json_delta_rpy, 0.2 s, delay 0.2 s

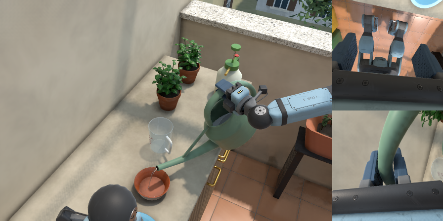R 505 -596 353, 88 -48 0, -14 -25 -96, 20. L 511 32 366, 0 0 -100, 0 -100 0, 94. Camera 345 221 986, 30 -67 -68, -90 -44 5

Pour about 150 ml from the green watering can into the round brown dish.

{"right": {"position": {"x": 0.5, "y": 0.7, "z": 0.0}, "rotation": {"roll": -0.2, "pitch": 0.3, "yaw": 0.2}, "grip": 0.00}}
